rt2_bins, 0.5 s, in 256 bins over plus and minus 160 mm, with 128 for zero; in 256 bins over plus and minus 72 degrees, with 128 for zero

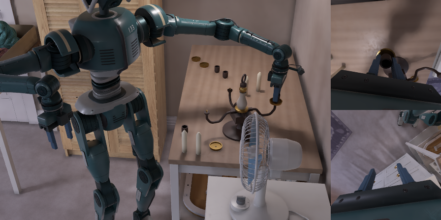R 316 -376 1082, 9 2 -100, -29 96 -1, 60. L 500 539 978, 0 0 -100, 46 -89 0, 29. Base. Camera 1464 -779 1940, -68 50 -54, 61 79 -3

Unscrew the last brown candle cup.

0 128 128 128 128 128 128 115 128 128 128 128 128 169 196 128 128 128
